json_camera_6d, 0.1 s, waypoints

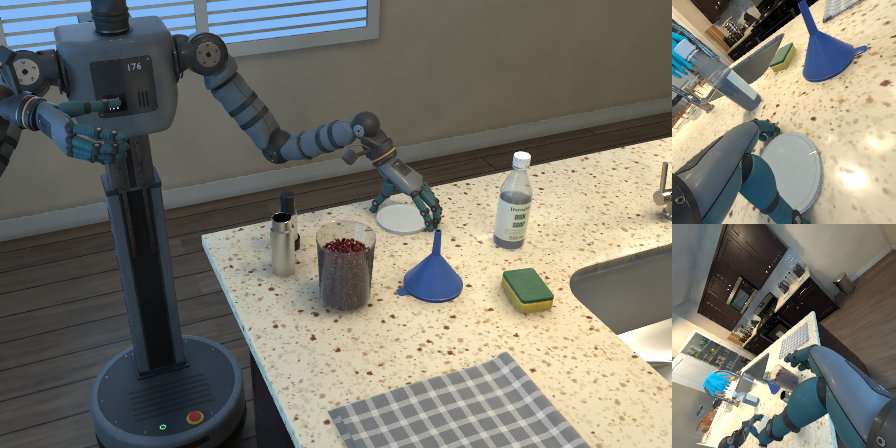R -381 -179 1266, 94 -9 32, 30 65 -69, 96, tips 15 -12 123, 21 106 124, 4 106 125, -13 107 122, -28 104 102. L 147 -10 1599, 1 85 53, -86 -27 44, 96, tips 15 25 116, 21 -116 118, 4 -119 118, -13 -118 115, -28 -114 95. Camera 859, 1 -84 -54
{"right": {"position": [-0.381, -0.179, 1.266], "rotation": [0.146, -0.751, -0.644, 0.303, 0.653, -0.694], "gripper": 0.096, "thumb": [0.015, -0.012, 0.123], "index": [0.021, 0.106, 0.124], "middle": [0.004, 0.106, 0.125], "ring": [-0.013, 0.107, 0.122], "little": [-0.028, 0.104, 0.102]}, "left": {"position": [0.147, -0.010, 1.599], "rotation": [-0.513, 0.458, -0.726, -0.858, -0.267, 0.439], "gripper": 0.096, "thumb": [0.015, 0.025, 0.116], "index": [0.021, -0.116, 0.118], "middle": [0.004, -0.119, 0.118], "ring": [-0.013, -0.118, 0.115], "little": [-0.028, -0.114, 0.095]}}

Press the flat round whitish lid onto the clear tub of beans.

{"right": {"position": [-0.381, -0.179, 1.266], "rotation": [0.146, -0.752, -0.643, 0.303, 0.652, -0.694], "gripper": 0.096, "thumb": [0.015, -0.012, 0.123], "index": [0.021, 0.106, 0.124], "middle": [0.004, 0.106, 0.125], "ring": [-0.013, 0.107, 0.122], "little": [-0.028, 0.104, 0.102]}, "left": {"position": [0.146, -0.012, 1.598], "rotation": [-0.513, 0.457, -0.726, -0.858, -0.267, 0.438], "gripper": 0.096, "thumb": [0.015, 0.015, 0.121], "index": [0.021, -0.106, 0.124], "middle": [0.004, -0.109, 0.124], "ring": [-0.013, -0.109, 0.121], "little": [-0.028, -0.106, 0.101]}}
